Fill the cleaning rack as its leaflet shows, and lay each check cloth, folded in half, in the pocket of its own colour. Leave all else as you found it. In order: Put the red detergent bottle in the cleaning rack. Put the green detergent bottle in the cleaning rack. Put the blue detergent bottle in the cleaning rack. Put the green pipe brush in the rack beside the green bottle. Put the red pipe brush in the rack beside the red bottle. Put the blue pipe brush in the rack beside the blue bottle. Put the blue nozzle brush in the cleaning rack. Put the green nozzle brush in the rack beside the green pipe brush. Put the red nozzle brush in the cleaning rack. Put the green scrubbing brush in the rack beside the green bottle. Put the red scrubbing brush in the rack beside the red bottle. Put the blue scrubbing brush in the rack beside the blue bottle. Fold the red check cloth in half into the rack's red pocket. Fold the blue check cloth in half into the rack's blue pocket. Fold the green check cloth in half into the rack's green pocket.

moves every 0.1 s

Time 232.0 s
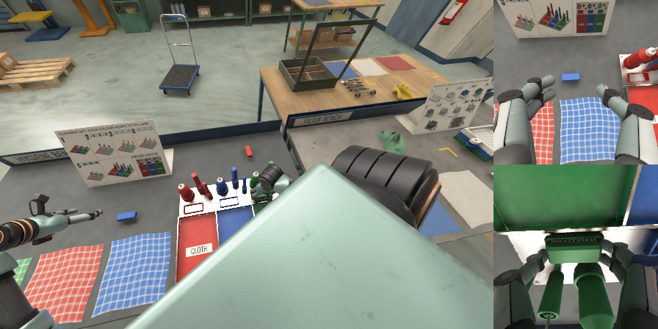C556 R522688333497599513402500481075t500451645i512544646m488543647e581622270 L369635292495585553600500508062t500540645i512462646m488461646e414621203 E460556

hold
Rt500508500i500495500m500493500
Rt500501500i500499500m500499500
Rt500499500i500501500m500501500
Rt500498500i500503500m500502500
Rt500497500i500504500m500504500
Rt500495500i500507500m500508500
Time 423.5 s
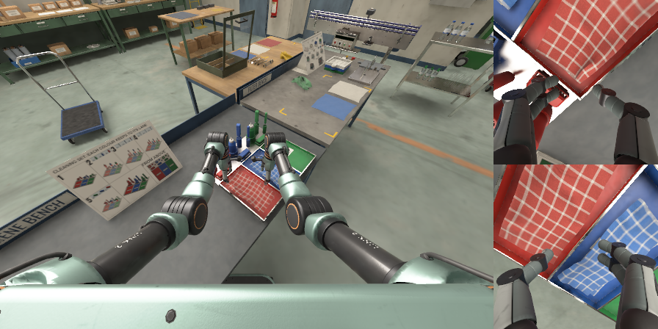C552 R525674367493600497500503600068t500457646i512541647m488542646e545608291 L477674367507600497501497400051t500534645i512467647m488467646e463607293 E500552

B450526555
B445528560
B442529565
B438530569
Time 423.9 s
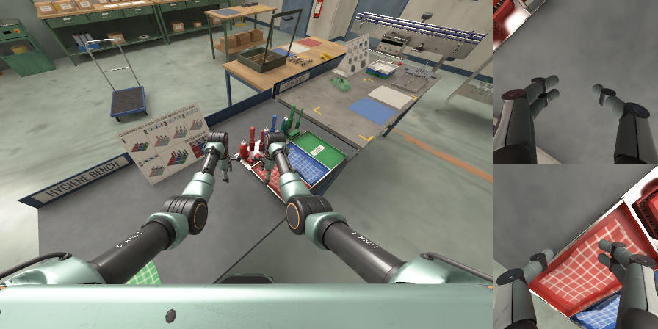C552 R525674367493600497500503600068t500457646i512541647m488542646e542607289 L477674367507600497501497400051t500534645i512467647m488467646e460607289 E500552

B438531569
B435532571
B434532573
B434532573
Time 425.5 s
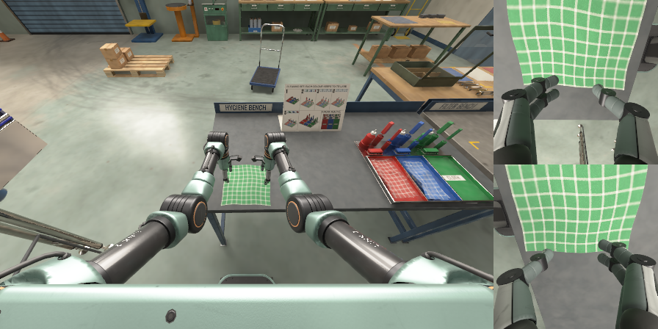C552 R525674368493600497500503600068t500457646i512541647m488542646e544607293 L477673368507600497501497400051t500534645i512467647m488467646e461607293 E500552

hold
hold
hold
hold
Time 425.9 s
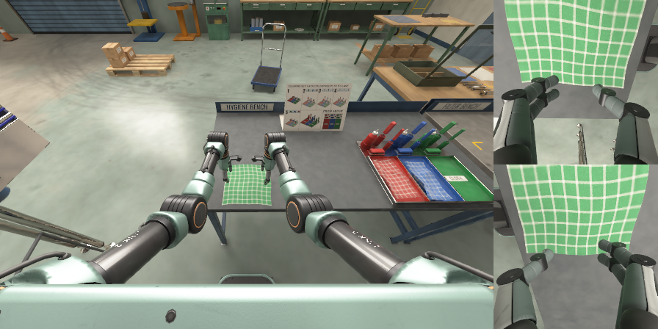C552 R525674368493600497500503600068t500457646i512541647m488542646e542607291 L477674368507600497501497400051t500534645i512467647m488467646e460607291 E500552

hold
hold
hold
hold
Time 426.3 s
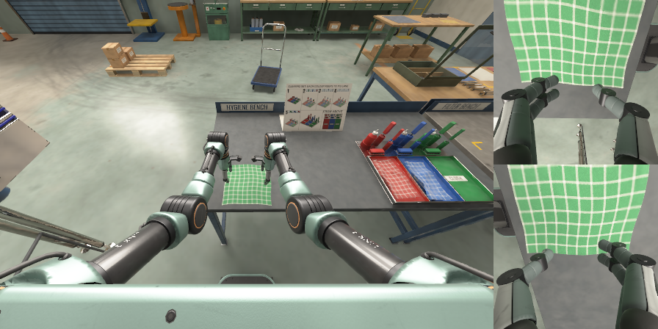C552 R525674368493600497500503600068t500457646i512541647m488542646e543607291 L477673368507600497501497400051t500534645i512467647m488467646e461607291 E500552

hold
R501503499t500502500i500498500m500498500 L500503499t500502500i500498500m500498500
R501507498501500499500t500505500i500495500m500495500 L501508498501500501500t500503500i500497500m500497500
R501512498501500498500 L501512498501501502500
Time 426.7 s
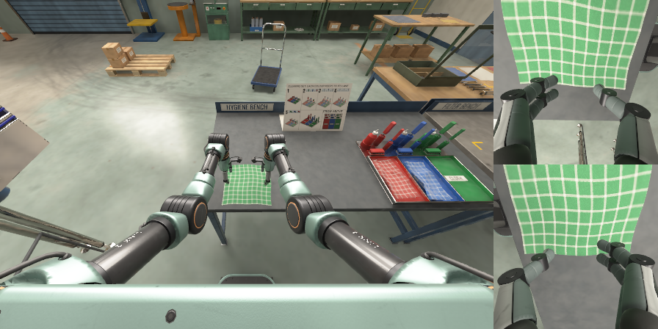C552 R525676368494600497500503600062t500460646i512539647m488539646e543607291 L477676367506600498500497400054t500536645i512465647m488465646e460607291 E500552

R500515497501501498500t500501500i500499500m500499500 L501515499501501502500
R501515498501501498500t500507499i500495500m500495500 L501516500
R501516498501500498500t500502500i500498500m500498500 L501517499501500502500
R501516499502500498500t500507499i500495499m500495499 L501517499502501502500
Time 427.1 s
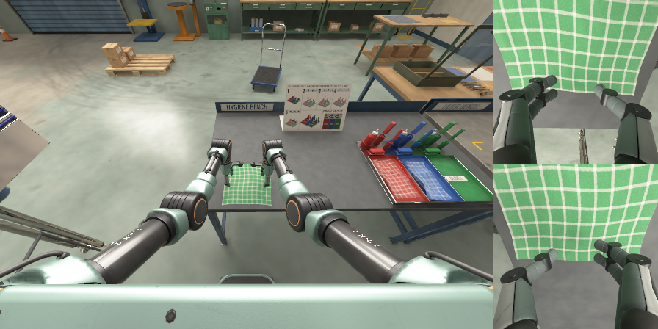C552 R525684367497600498501502600054t500464645i512535647m488536646e542606292 L478684368503600498500498400056t500537645i512464647m488464646e461605293 E500552

R501515498502501498500t500499500i500501500m500501500 L502515499502501502500
R501511498i500501500m500501500 L501512498
R501506499501500499500 L501507498501500501500
R501503499
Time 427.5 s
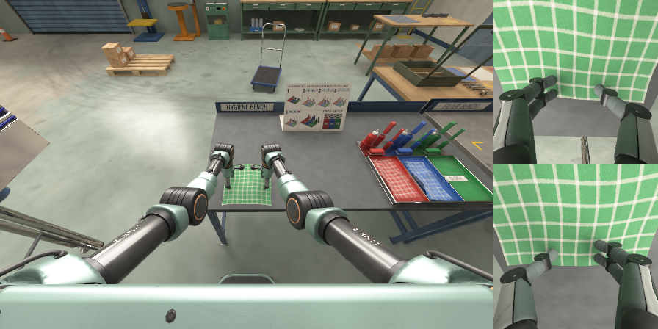C552 R526689367499600500501500600055t500464645i512535646m488536646e543605293 L478689368501600500499500400056t500537645i512464647m488464646e461603295 E500552

hold
hold
hold
L500499498
R500500498 L500500498
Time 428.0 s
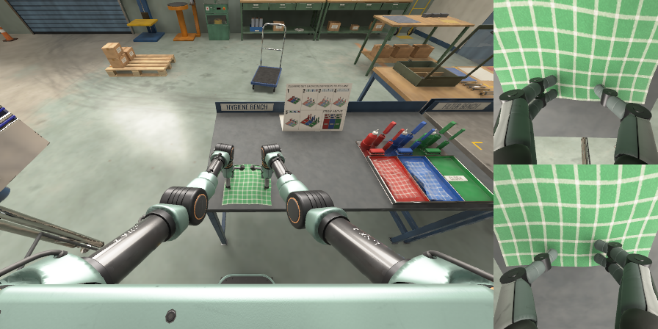C552 R526689368499600500501500600055t500464645i512535646m488536646e543605293 L478689368501600500499500400056t500537645i512464647m488464646e461602295 E500552

R500501498 L500501498
R500501498 L499501498
R500501498 L499501498
R500502498 L499501498
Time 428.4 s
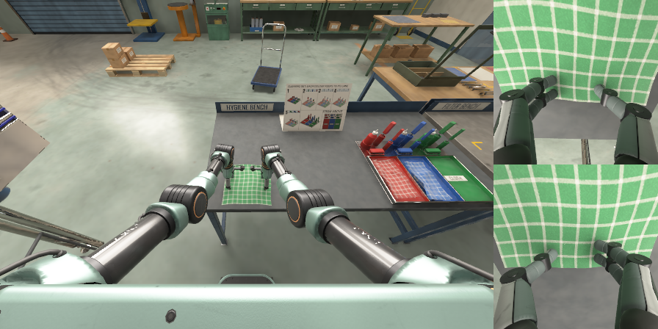C552 R526690368499600500501500600055t500464645i512535646m488535646e543604294 L478690368501600500499500400056t500537645i512464646m488465646e461602296 E500552

Rm500501501 L499501498
hold
Ri500502500
Ri500502501
Rm500502501 Lm500498501
Ri500502501
Rm500503501
Rt500505500i500495500m500496500 Lt500495500i500505500m500504500
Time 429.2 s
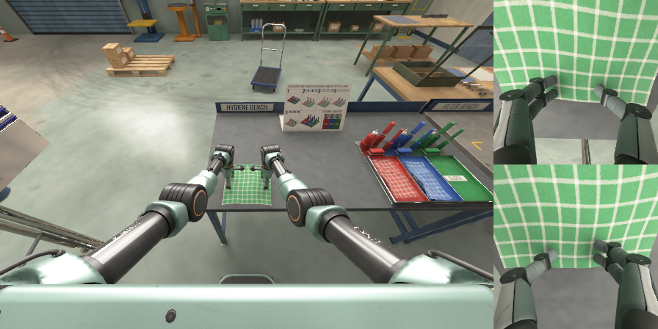C552 R526690368499600501501499600054t500463645i512535647m488535646e543604295 L478690369501600501499501400056t500537645i512464646m488465646e461601297 E500552

L499502498m500505500
Ri500495500m500495500 Li500505500
Rt500505500i500495500 L499501496t500495500i500505500m500504500
Ri500495500m500496500 Li500505500m500504500
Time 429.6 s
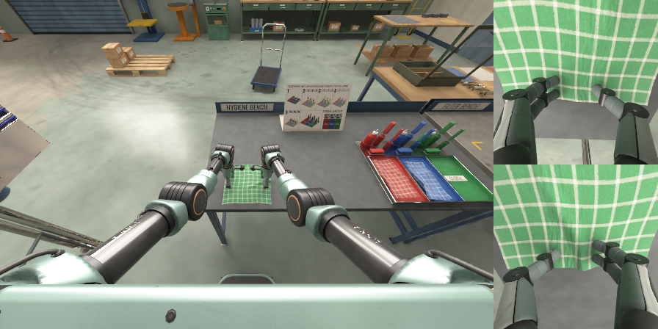C552 R526690369499600501501499600047t500468645i512532647m488532646e543603295 L478690369501600501499501400048t500533645i512469646m488468646e461600297 E500552

Rt500505500i500495500m500495500 Lt500495500
Rt500504500i500495500 Lt500495500i500505500m500504500
Rt500504500i500495500 Lt500495500i500505500
Rt500504500i500494500m500495500 Lt500495500i500505500
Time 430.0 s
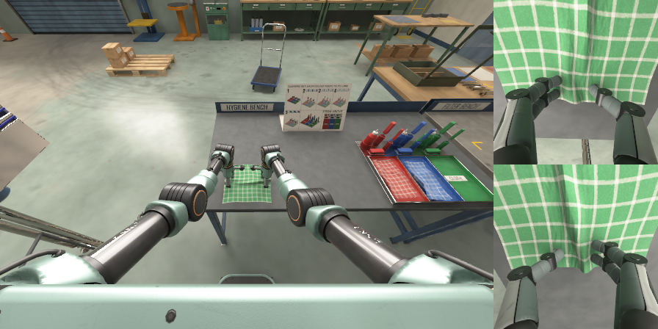C552 R526690369499600501501499600040t500474645i512531647m488530646e543604295 L478690369501600501499501400041t500528646i512472647m488468646e461600297 E500552

Rt500504500m500501500 Lt500495500i500505500m500505500
R500503494t500504500i500499499m500501500 Lt500495500i500505500m500500501
Rt500504500 Lt500495500i500505500m500499500
R500502494t500504500 Lt500494500i500506500
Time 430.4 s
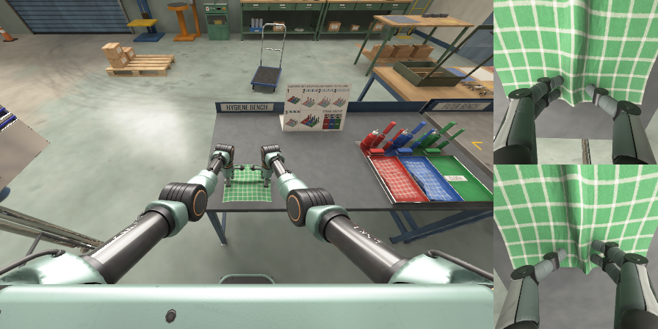C552 R526690369499600501501499600036t500478645i512531647m488531646e543604295 L478690369501600501499501400035t500523646i512474647m488469647e461600297 E500552

Rt500504500i500499500 Lt500495500
Rt500504500m500500501 Lt500494500i500502499
Rt500505500i500501500 Lt500494500
Rt500505500 Lt500494500
